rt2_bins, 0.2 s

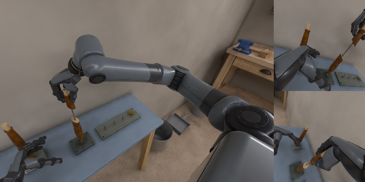R 582 27 313, 0 0 -100, 82 57 0, 14, tips 16 29 124, 25 60 125, 6 60 124, -14 42 56. L 533 150 161, 11 -86 -51, -99 -13 0, 96, tips 17 13 122, 29 -106 123, 6 -107 125, -18 -107 121. Base. Camera 156 132 676, 51 -59 -63, -70 -71 9

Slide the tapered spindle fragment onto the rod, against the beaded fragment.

0 126 128 110 128 128 139 254 129 128 128 128 127 128 128 128 128 128 128 128 128 128 128 128 128 128 0 128 128 128 128 128 128 128 128 128 128 128 128 128 128 128
